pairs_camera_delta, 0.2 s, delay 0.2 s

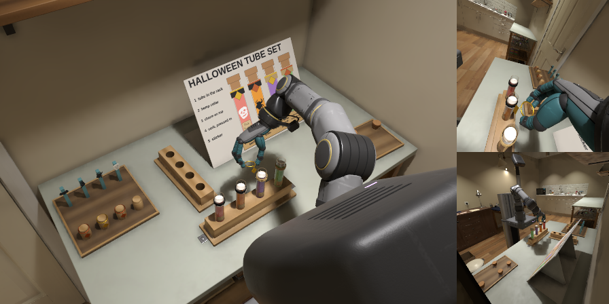R 57 27 1013, 2 90 44, -100 6 -6, 26, tips 12 19 104, 20 58 105, 5 58 105. Base. Camera 960, 0 -67 -74

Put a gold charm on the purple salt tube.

position x=+33 y=+2 z=+5 rotation rx=-2.6 ry=+0.5 rz=-0.4 grip=-15 thumb thumb_x=+0 thumb_y=+5 thumb_z=-1 index index_x=-1 index_y=-2 index_z=+0 middle middle_x=+0 middle_y=-2 middle_z=-1 | base forward=+0 left=+0 turn_left=+0.0
